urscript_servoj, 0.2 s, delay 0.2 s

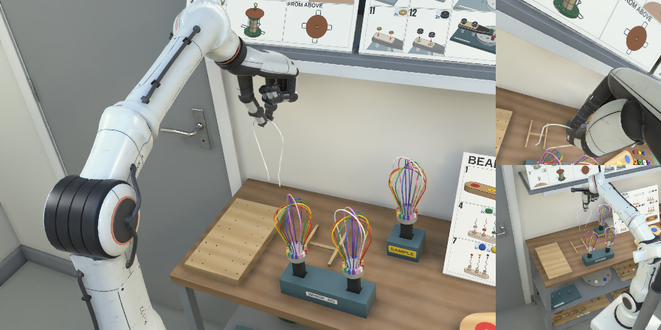R joints 11 -5 88 -39 74 12, 591 -142 453, 3 1 -100, 78 -63 1, 0, tips 21 55 176, 23 76 178, 9 62 100, -14 58 89, -30 56 81. Torso joints 556. Base. Camera -477 -362 1098, 79 21 -57, 15 -98 -14
servoj([0.1868, -0.0824, 1.5435, -0.6743, 1.2894, 0.2055])
rq_move(255)
set_thumb([0.021, 0.055, 0.176])
set_index([0.023, 0.076, 0.178])
set_middle([0.009, 0.062, 0.100])
set_ring([-0.014, 0.058, 0.089])
set_little([-0.030, 0.056, 0.081])
set_torso([0.556])
set_base([0.000, 0.000, 0.0000])

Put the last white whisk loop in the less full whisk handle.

servoj([0.2624, -0.1445, 1.5622, -0.6779, 1.3446, 0.1369])
set_thumb([0.021, 0.057, 0.176])
set_index([0.023, 0.074, 0.178])
set_little([-0.030, 0.056, 0.082])
set_base([0.000, 0.000, 0.0003])
